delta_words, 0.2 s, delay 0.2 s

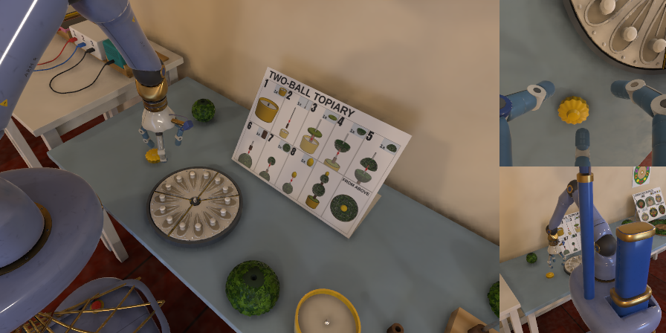R -224 665 677, -1 100 -1, -78 -2 -63, 70, tips 0 -43 147, 37 21 147, -37 21 147. Base. Camera 743, 3 74 68, 100 -4 0

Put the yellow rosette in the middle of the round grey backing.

R left 45 down 12 away 34 tipright 1 open 1t500500500i500500500m500500500 B500500500
